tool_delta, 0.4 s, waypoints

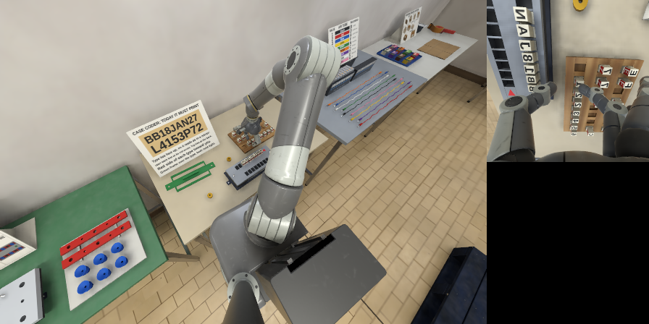R 44 773 636, -1 100 0, -60 -1 80, 40, tips 0 -33 176, 30 125 157, 0 30 178, -30 124 157. Base. Camera 873, 0 85 53, 100 0 0

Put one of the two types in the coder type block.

R456531525499499499499t500500500i500499500m500500500r500501500 B500500500
